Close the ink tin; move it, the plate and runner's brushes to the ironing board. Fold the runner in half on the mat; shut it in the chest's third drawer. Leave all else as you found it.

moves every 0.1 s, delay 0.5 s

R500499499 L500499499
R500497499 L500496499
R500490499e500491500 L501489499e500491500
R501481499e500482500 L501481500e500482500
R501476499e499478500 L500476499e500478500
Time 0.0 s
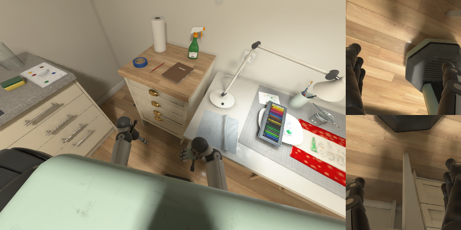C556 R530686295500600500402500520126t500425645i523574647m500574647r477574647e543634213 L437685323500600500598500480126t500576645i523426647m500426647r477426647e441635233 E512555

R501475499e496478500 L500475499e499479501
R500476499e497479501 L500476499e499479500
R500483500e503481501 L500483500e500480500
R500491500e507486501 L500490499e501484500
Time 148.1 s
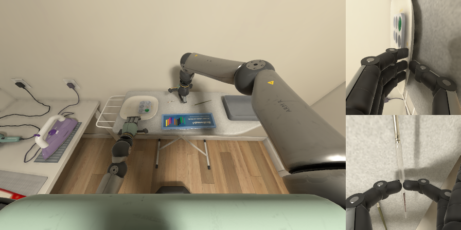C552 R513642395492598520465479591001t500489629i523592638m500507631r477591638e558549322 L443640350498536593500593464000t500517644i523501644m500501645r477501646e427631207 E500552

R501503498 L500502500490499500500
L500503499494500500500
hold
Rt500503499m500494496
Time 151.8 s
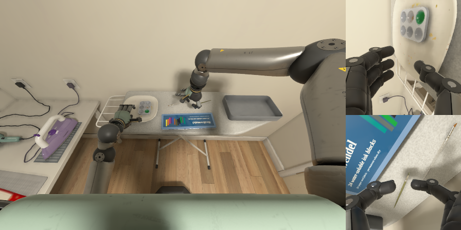C552 R527627369497597523430481569021t500480629i523602630m500519630r477603629e586534316 L439625352499550587501587450031t500526645i523477646m500477646r477477647e428635220 E500552

R510490479500491497500
R505495489
R501498496500499499500
hold
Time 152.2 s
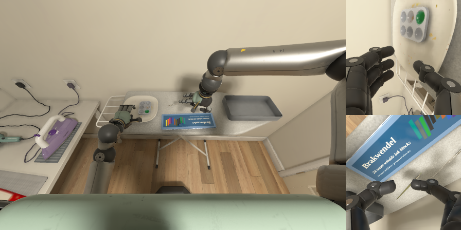C552 R535621354498597525414486549021t500480629i523603629m500519630r477603629e598528309 L439625352499550587501587450030t500525645i523477646m500477646r477477647e428635220 E500552

hold
L500499499
hold
Rt500498502i500499501m500502502r500499501
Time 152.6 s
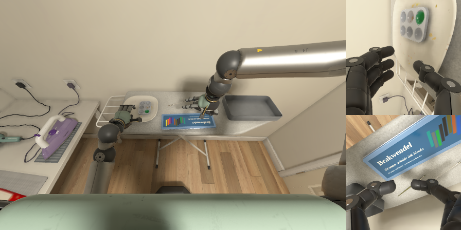C552 R539618347499597526409489539021t500480629i523603629m500519630r477603629e604525305 L439625352499550587501587450030t500525645i523477646m500477646r477477647e428635220 E500552

Rt500487511i500492506m500513511r500492506
Rt500468518i500482513m500533518r500482513
Rt500455514i500480513m500542513r500477514
Rt500459505i500479511m500536505r500479511
hold
Rt500486497m500511499
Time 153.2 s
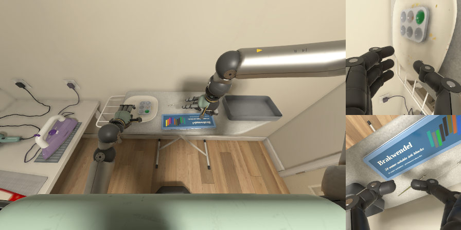C552 R539618347500597526409489539022t500479630i523603629m500519631r477602629e604525305 L439625352499550587501587450030t500525645i523477646m500477646r477477647e428635220 E500552

Rm500507498
hold
hold
Rm500501500 B501503505
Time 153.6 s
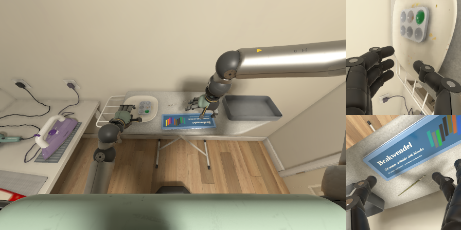C552 R539618347500597526409489539105t500439648i523582643m500561648r477580644e604525305 L439625352499550587501587450030t500525645i523477646m500477646r477477647e428635220 E500552

B503508513
B506514522
B508519531
B510525540
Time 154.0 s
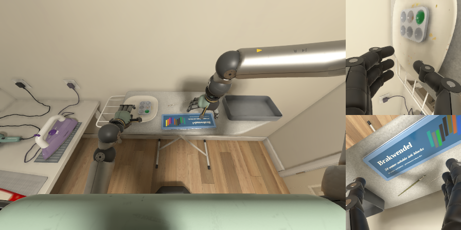C552 R539618347500597526409489539126t500426645i523574646m500573647r477574646e604525305 L439625352499550587501587450030t500525645i523477646m500477646r477477647e428635220 E500552

L498500499500500500500 B511529547
B513534554
B514537560
B515541566
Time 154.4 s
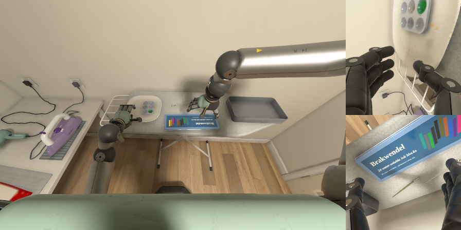C552 R539618347499597526409488539126t500424645i523574646m500574646r477574646e603525306 L438625352499550587500587450030t500525645i523477646m500477646r477477647e427635221 E500552

B515543570
B517547576
B517548578
B517551581
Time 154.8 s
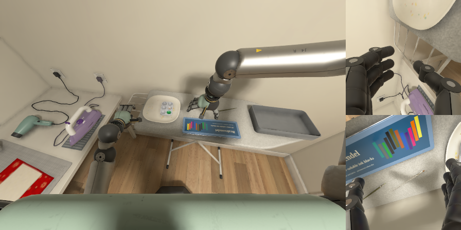C552 R539618347499597526409489539126t500424645i523574646m500574647r477574646e603525305 L438626352499550587500587450030t500525645i523477646m500477646r477477647e428635220 E500552

B518552583
B518550581
B517550581
B517550580
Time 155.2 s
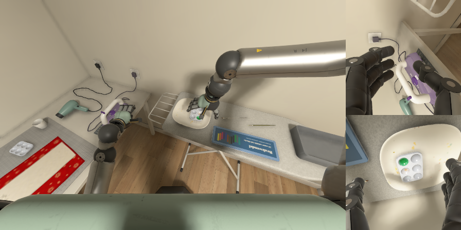C552 R539618346499597526409489540126t500424645i523574646m500574647r477574646e604525305 L439625352499550587500587450030t500525645i523477646m500477646r477477647e428635220 E500552

B517547576
B516546574
B515542568
B514539562
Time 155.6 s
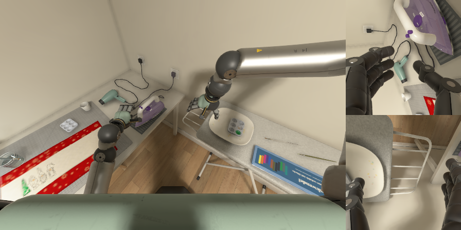C552 R539618346500597526409489539126t500424645i523574646m500574647r477574646e604525304 L439626352499550587501587450030t500525645i523477646m500477646r477477647e429635219 E500552

B513535556
B512531550
B510526543
B508520534
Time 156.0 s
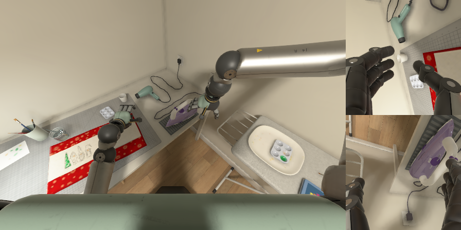C552 R539618346500597526409489540126t500424645i523574646m500574647r477574646e604524304 L439626352499550587501587450030t500525645i523477646m500477646r477477647e429635219 E500552

B506515526
B505510518
B502505508
hold
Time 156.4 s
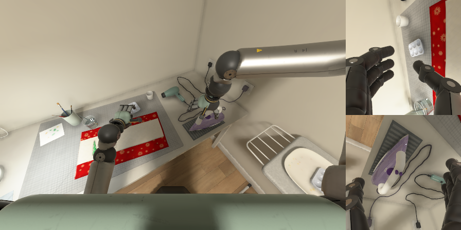C552 R539618346500597526409489540126t500424645i523574646m500574647r477574646e604525305 L439626352499550587501587450030t500525645i523477646m500477646r477477647e429635220 E500552

hold
hold
hold
hold
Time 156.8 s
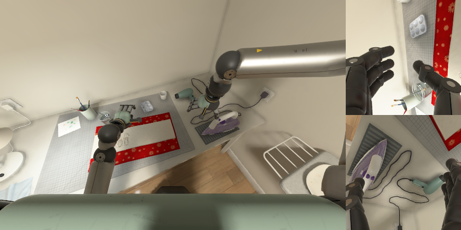C552 R539618346500597526409489540126t500424645i523574646m500574647r477574646e605525305 L439626352499550587501587450030t500525645i523477646m500477646r477477647e429635220 E500552

hold
R500499499
hold
L500499499
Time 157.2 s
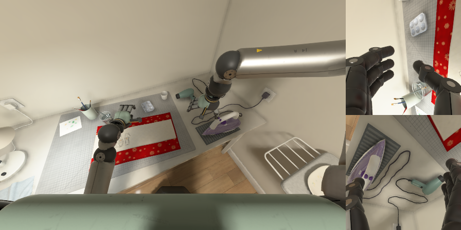C552 R539618347500597526409489539126t500424645i523574646m500574647r477574646e604525305 L439625352499550587500587450030t500525645i523477646m500477646r477477647e428635220 E500552

hold
Le486498503
L500499499e467494505
Le457491508
Le455488510
Le457485511
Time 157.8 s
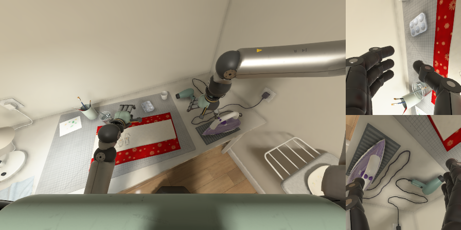C552 R539618347500597526409489539126t500424645i523574646m500574647r477574646e604525305 L439625352499550587501587450030t500525645i523477646m500477646r477477647e428635220 E500552

Le459483513
L501499499e461482514
Le463480515
L501498500e465478517
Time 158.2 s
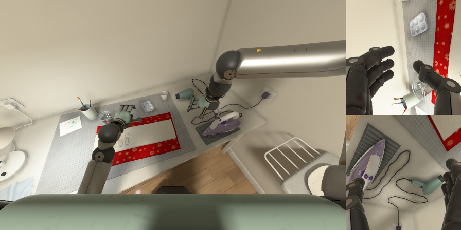C552 R539618347500597526409489539126t500424645i523574646m500574647r477574646e604525305 L439625352499550587501587450030t500525645i523477646m500477646r477477647e417632222 E500552

Le468478517
Le470476518
Le473476518
Le475476518
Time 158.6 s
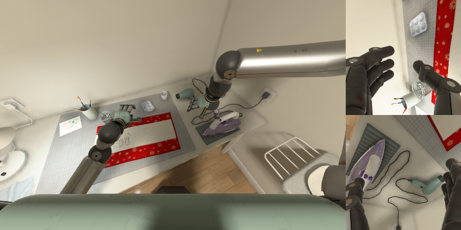C552 R539618347500597526409489539126t500424645i523574646m500574647r477574646e604525305 L439626352499550587501587450030t500525645i523477646m500477646r477477647e398625226 E500552

Le478476518
Le481476518
Le484477517
Le486478517
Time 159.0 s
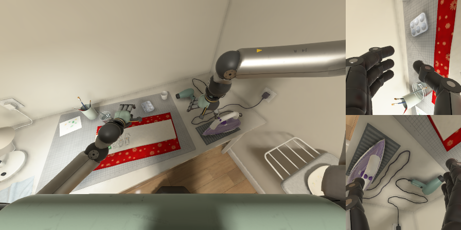C552 R539618347500597526409489540126t500424645i523574646m500574647r477574646e604525305 L439626352499550587501587450030t500525645i523477646m500477646r477477647e384615233 E500552

Le488478516
L502499498e490479516
Le491481515
Le492482514
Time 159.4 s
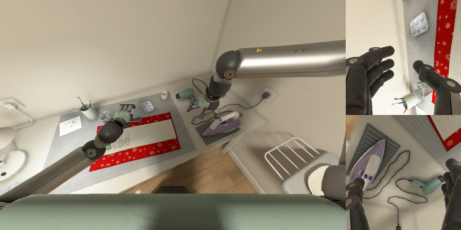C552 R539618347500597526409489539126t500424645i523574646m500574647r477574646e604525305 L439625352499550586501586450030t500525645i523477646m500477646r477477647e374604241 E500552

Le494483513
Le495483513
L501500499e496484512
Le496485511
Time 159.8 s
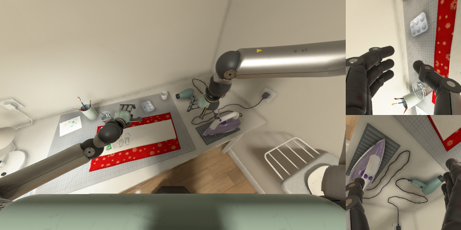C552 R539618347500597526409489539126t500424645i523574646m500574647r477574646e604525305 L439626352499550586501586450030t500525645i523477646m500477646r477477647e368595248 E500552

Le497486511
Le498487511
Le498486511
Rt500501500i500499500m500499500r500498500 Li500499500m500499500r500499500e499488510
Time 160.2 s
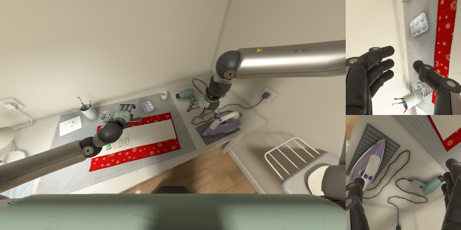C552 R539618347500597526409489539126t500424645i523574646m500574647r477574646e604525305 L439625352499550586501586450030t500525645i523477646m500477646r477477647e365587253 E500552

R500501498500499500500t500505500i500495500m500496500r500495500 L504501499499498499500t500504500i500496500m500495500r500496500
R498504498499497500500t500508500i500492500m500492500r500492500 L507504500498495497500t500507500i500492500m500492500r500492500e506504512
R497507497498496499500t500510500i500490500m500491500r500490500 L510507501496493496500t500510500i500490500m500490500r500490500e509511513
R496508497498496499500t500511500i500490500m500490500r500490500 L513507502495491495500
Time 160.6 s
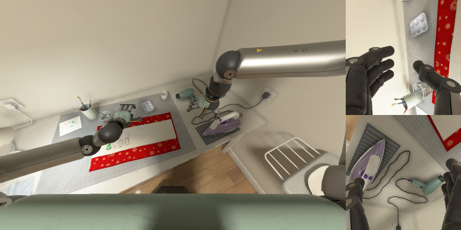C552 R539618347500597526409489539126t500424645i523574646m500574647r477574646e604525305 L439625352499550586501586450030t500525645i523477646m500477646r477477647e363580258 E500552

R496508497499495500500t500509500i500490500m500490500r500490500 L513508502494489494500e521542503
R496509497498494500500t500507500i500490500m500489500r500490500 L513509501494489494500e531559493
R496509496498494499500t500506500i500489500m500489500r500489500 L510510502494487494500e540568487
R495510496498494499500t500506500i500489500m500489500r500489500 L511512502493486494500e545561490
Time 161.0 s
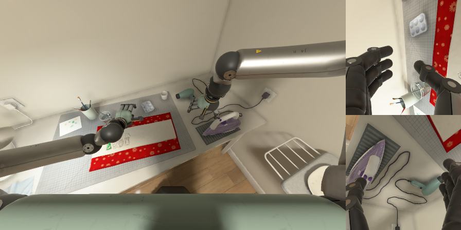C552 R539618346499597525408489538122t500429645i523569647m500569647r477568646e604525305 L440626352497552586504586448037t500528645i523473647m500473646r477473647e364578262 E500552

R494511496498493499500t500507500i500489500m500489500r500488500 L513511504493486493500
R494511496497493499500t500508499i500489500m500489500r500488500 L515511504492485493500
R494511496497493499500t500509499i500489500m500489500r500489500 L516510505492485493500
R494511496498493499500t500510500i500495500m500495500r500495500 L516510505493486493500
